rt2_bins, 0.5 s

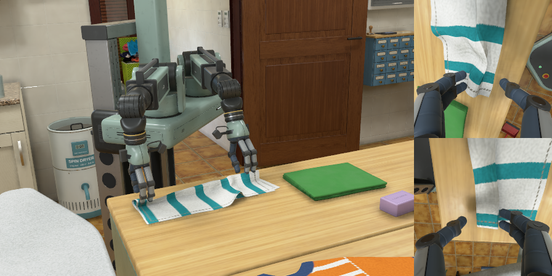R 202 -578 890, 1 1 -100, 78 -62 0, 58, tips 0 -38 145, 12 37 147, -12 37 146. L 409 -318 890, 25 -22 -95, -74 59 -33, 58, tips 0 38 145, 12 -37 147, -12 -37 147. Camera 853 -1560 1404, -39 87 -30, 92 40 -4

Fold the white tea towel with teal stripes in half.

0 118 136 131 137 135 128 138 128 128 128 128 128 128 128 128 128 118 137 130 136 137 128 136 128 128 128 128 128 128 128 128 128
